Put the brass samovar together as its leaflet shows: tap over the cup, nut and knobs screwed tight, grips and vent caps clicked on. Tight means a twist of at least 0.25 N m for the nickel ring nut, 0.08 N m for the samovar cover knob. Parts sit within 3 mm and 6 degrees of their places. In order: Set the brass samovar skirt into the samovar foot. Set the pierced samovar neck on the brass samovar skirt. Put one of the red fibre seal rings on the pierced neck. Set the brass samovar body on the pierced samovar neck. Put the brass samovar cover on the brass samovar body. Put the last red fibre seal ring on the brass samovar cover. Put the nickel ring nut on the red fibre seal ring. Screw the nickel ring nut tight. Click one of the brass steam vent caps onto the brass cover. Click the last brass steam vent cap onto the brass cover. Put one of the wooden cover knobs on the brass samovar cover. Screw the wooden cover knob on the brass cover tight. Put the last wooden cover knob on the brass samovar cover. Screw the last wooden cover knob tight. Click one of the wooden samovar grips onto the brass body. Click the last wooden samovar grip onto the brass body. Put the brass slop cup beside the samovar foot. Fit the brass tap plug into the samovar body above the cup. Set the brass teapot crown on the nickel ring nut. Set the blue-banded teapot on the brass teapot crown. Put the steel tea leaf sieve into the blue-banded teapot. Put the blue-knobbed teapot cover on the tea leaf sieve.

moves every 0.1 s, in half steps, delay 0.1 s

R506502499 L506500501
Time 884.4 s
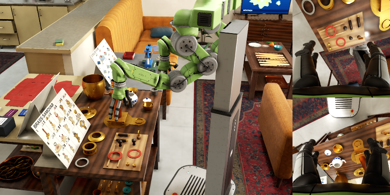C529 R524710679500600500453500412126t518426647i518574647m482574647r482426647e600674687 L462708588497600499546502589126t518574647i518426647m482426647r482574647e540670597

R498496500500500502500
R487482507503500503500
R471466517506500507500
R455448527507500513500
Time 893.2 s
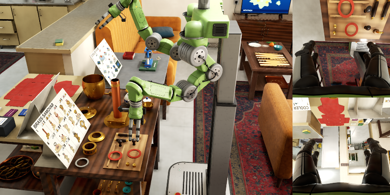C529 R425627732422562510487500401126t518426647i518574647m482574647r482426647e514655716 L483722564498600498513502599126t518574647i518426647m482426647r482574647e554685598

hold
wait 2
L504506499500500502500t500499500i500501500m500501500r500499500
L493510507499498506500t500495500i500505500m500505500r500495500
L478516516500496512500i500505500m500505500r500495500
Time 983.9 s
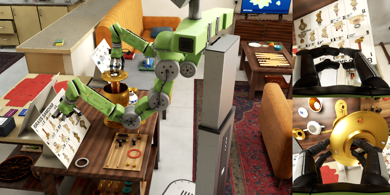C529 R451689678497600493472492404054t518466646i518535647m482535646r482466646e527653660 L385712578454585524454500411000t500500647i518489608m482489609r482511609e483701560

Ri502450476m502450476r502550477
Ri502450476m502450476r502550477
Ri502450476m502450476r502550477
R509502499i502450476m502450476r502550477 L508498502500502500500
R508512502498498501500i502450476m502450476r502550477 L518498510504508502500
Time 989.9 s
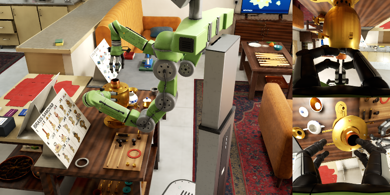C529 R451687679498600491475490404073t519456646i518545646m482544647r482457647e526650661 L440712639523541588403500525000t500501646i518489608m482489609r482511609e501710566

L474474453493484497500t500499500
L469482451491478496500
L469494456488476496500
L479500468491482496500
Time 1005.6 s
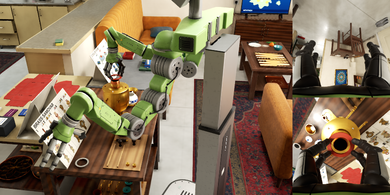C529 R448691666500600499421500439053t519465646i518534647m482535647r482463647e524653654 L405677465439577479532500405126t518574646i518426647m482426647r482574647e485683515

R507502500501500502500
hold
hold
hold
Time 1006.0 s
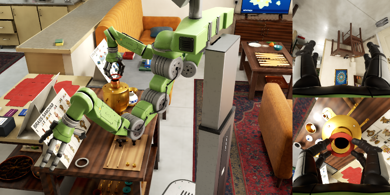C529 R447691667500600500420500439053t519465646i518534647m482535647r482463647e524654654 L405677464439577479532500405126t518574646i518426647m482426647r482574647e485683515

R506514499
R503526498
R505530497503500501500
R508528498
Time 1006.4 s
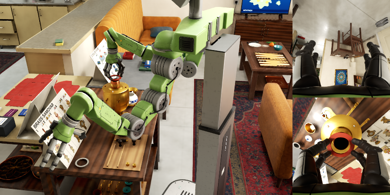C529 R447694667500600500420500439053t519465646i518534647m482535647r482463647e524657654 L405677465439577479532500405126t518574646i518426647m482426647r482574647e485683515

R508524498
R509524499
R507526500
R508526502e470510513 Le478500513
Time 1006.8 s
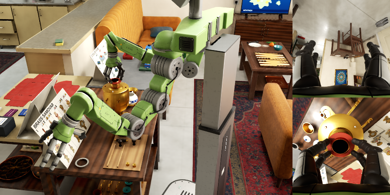C529 R447700666500600501420501439053t519465646i518534647m482535647r482463647e524662654 L405677465439577479532500405126t518574646i518426647m482426647r482574647e485683515

R509526499e470508513
R509528499e470512513
R507524500e469510511
R507520500
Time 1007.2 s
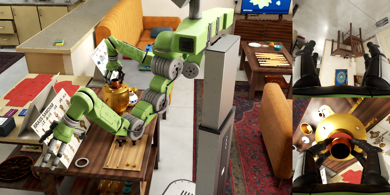C529 R447705667500600501420501439053t519465646i518534646m482535647r482463647e525664653 L405677465439577479532500405126t518574646i518426647m482426647r482574647e485683514

R509512499
hold
hold
Rt499510498i500483496m500483496r500518496 L504510514501500497500t500494500i500505500m500506500r500494500
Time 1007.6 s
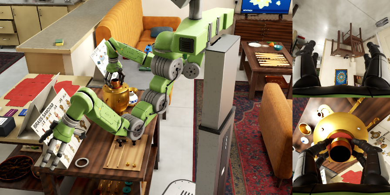C529 R447707667500600501420500439053t519465646i518534646m482535647r482463647e525665653 L405677465439577479532500405126t518574646i518426647m482426647r482574647e485683514

R507502500t499502500i500495499m500494499r500508499 L506522529501500495500t500488500i500511500m500511500r500489500
Rt499492500i500507500m500507500r500496500 L506540550501502490500t500488500i500511500m500511500r500489500
Rt499489500i500512500m500511500r500492500 L505554567503504486500t500491500i500510500m500510500r500489500
Rt500488500i500514500m500513500r500490500 L506564580504504484500t500494500i500511500m500511500r500489500
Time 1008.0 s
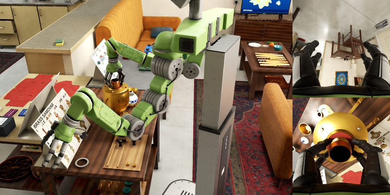C529 R447707667500600501420500439059t518461647i518536646m482537647r482462647e525665653 L405683473444580480531499405108t518561647i518438647m482438647r482562647e485688521

R509498499t500494500i500508500m500507500r500493500 L507568586506506483500t500496500i500510500m500510500r500490500
R509484499t500499500i500503500r500498500 L507572586505506481500t500495500i500503500m500503500r500496500
R509466499 L507574586505506481500t500494500i500503500m500503500r500497500
R510444501i500499500 L506572587505506481500t500501500i500505500m500505500r500495500
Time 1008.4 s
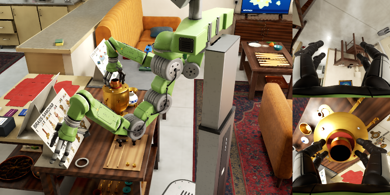C529 R447704667500600501421501439077t518453647i518547647m482546647r482454647e525662653 L406699491454587485528498404092t518554647i518447647m482447647r482553647e487695533

R512430509 L507570586505504481500t500502500i500501500m500501500r500499500
R525434534503496505500 L507572589506504483500t500498500i500500499m500500499
R539450561505492509500 L507572589506506483500t500495500i500504500m500504500r500495500
R549470582508490509500 L508572588505506481500t500497500i500500499m500500499r500500499
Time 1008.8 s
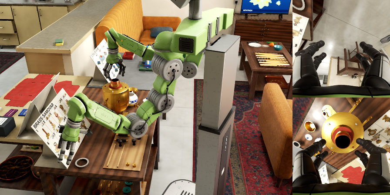C529 R449690672497600503422499438076t518454647i518546647m482546647r482454647e528654656 L406715511466593490524498403088t518553647i518449647m482449647r482551647e489701543

R556486595510490513500 L507570586505506481500i500499500m500499500r500501500
R558508601512490512500e509544543 L506572587506506483500r500503500e481500523
R557526599512490512500e505558544 L506572587506506483500e483504538
R555532596512490512500e488532530 L507572589504506484500e478506537
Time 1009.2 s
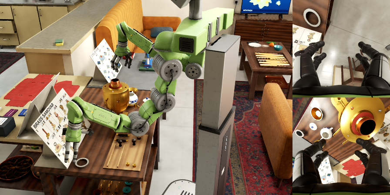C529 R459688693487599509427496432076t518454647i518546647m482546647r482454647e538662662 L407731530479598494519498402086t518551647i518449647m482449647r482551647e491703551

R555540596513490511500 L507570586504504484500
R554530598515490514500 L505568583504504484500
R556528597515490514500 L506566580504506484500
R556548595513490511500 L507554566503504486500
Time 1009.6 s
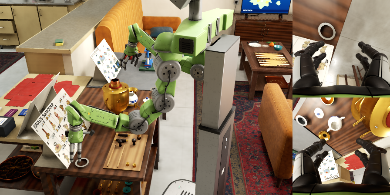C529 R468695715477596516433496426076t518454647i518546647m482546647r482454647e547671666 L407746549492600497516498401086t518551647i518449647m482449647r482551647e489705557

R555546596512490512500 L507542551504502491500
R555544596512490512500 L507528535503502493500
R554542594514490512500 L503516521502502496500
R553540592514492512500 L505508509
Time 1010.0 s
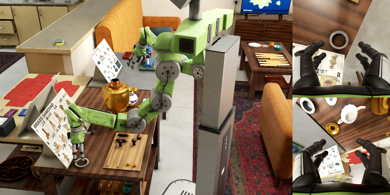C529 R478704737467592522440497420076t518454647i518546647m482546647r482454647e553680671 L407755559500600499513499401086t518551647i518449647m482449647r482551647e488705560

R551538586512492512500 L505502501
R543532572510492508500
R533526555509494507500
R523520535506496506500e487512536 Le472486507
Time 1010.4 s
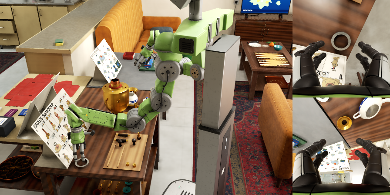C529 R487710755458587526445499416076t518454647i518546647m482546647r482454647e557684677 L408756560500600499513499401086t518551647i518449647m482449647r482551647e488705560

R517512520
R510506508
hold
hold
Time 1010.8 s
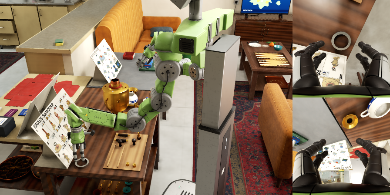C529 R489712760456586527446499416076t518454647i518546647m482546647r482454647e557685678 L407756560500600499513499401086t518551647i518449647m482449647r482551647e488705560

L503516498
L504534500502500499500
L504544500
L503544498
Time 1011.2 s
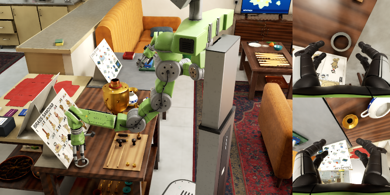C529 R489712760456586527446500416076t518454647i518546647m482546647r482454647e557685678 L407760560500600500513500401086t518551647i518449647m482449647r482551647e488706560

L503542498
L504538500t500496500i500503500m500503500r500498500
L506530499t500490500i500508500m500508500r500492500
L506522499t500488500i500512500m500512500r500489500
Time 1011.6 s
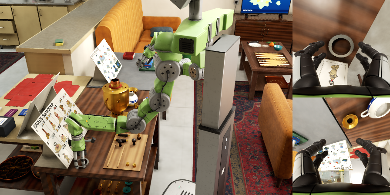C529 R489712760456586527446500416076t518454647i518546647m482546647r482454647e557685678 L407769560501600500513500401083t518549647i518450647m482450647r482550647e488707560

L504512500i500512500m500512500r500488500
L504504500t500495500i500512500m500512500r500488500
Lt500495500i500499500m500505500r500489500
Lt500499500i500503500r500497500
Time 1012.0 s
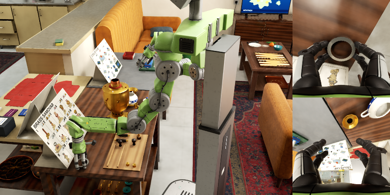C529 R489712760456586527446500416076t518454647i518546647m482546647r482454647e557685678 L407772560500600500513500401062t518539647i518461647m482463647r482539647e489707560

Lt500494498i500511498m500509498r500490498
Lt500489498i500520497m500518497r500484497
Lt500487498i500521496m500520496r500481496
hold
Lr500481496
hold
Re482494520 Lt500488498e469484507
R505494497e481488518 L503492498e469476507
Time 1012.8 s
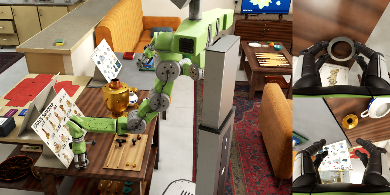C529 R489712760456586527446500416076t518454647i518546647m482546647r482454647e557685678 L407772560500600500513500401059t519538646i518462646m482464646r482537646e489707560

R505480497e479476519 L503478498e469466507
R505464497e478464522 L503460498e469460507
R505466497e478464525 L504462500e469458507
R505474497e478466522 L504468500e467458508
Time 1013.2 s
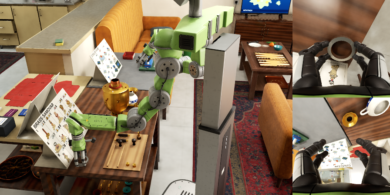C529 R489706760456586528446500416076t518454647i518546647m482546647r482454647e557680678 L407765560500600500513500401059t519538646i518462646m482464646r482537646e489702560

R504474500e480466521 L504470500e467458508
R503476498e480466521 L503470498e467458508
R505478497e479468519 L503472498e467458508
R505476497e480468521 L504472500e467458508
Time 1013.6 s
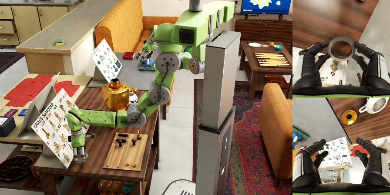C529 R489700760456586528446500416076t518454647i518546647m482546647r482454647e557674678 L407759560500600500513500401059t519538646i518462646m482464646r482537646e489696560

R506474499e478468522 L504472500e467458508
R506474499e478468522 L504472500e467458508
R505476497e480468521 L504472500e467458508
R505476497e479466519 L504472500e467458508
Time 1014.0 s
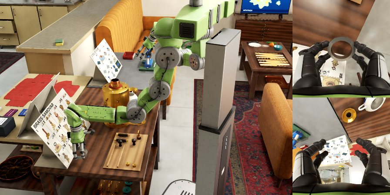C529 R489694760456586528446500416076t518454647i518546647m482546647r482454647e557668678 L407753560500600500513500401059t519538646i518462646m482464646r482537646e489690560

R505476497e478466522 L503472498e467458508
R505476497e478468522 L503472498e467458508
R506476499e478468522 L504472500e467458508
R506480499e478468522 L506478499e467458508
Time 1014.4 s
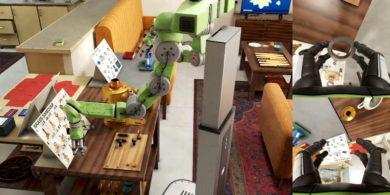C529 R489688760456586528446500416076t518454647i518546647m482546647r482454647e558662678 L407747560500600500513500401059t519538646i518462646m482464646r482537646e489685560

Re479476519 Le467464508
hold
hold
hold
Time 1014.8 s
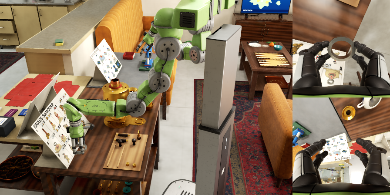C529 R489687760456586527446500416076t518454647i518546647m482546647r482454647e558660678 L408746560500600500513500401059t519538646i518462646m482464646r482537646e489682560

hold
B500499501
B500494504
B501486509
B502476515
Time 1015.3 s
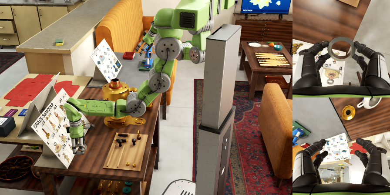C529 R488686760456586527447500415076t518454647i518546647m482546647r482454647e558660680 L408747560500600500514500401059t519538646i518462646m482464646r482537646e491682561

B502467521
B502459526
L507494505 B503452530
B504446534
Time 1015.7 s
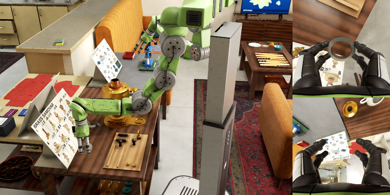C529 R483687769454586524453500412076t518454647i518546647m482546647r482454647e559660695 L418746563500600500521500402059t519538646i518462646m482464646r482537646e501682571

B505442538
B505441539
B505439539
B505440539
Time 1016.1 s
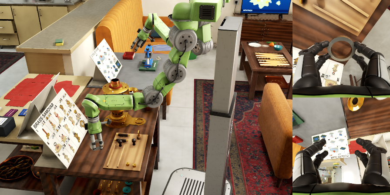C529 R474687781452586519463500407076t518454647i518546647m482546647r482454647e557660716 L433746570500600500532500405059t519538646i518462646m482464646r482537646e514682587

B505442538
B504446535
B504450532
B503456528
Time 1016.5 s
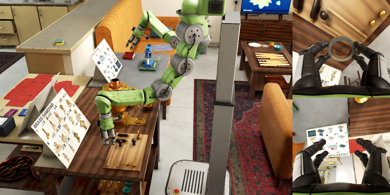C529 R464687793450586513474499403076t518454647i518546647m482546647r482454647e554660737 L446746578500600500542500409059t519538646i518462646m482464646r482537646e525682603

B502465523
B502474517
B501482511
B500492505
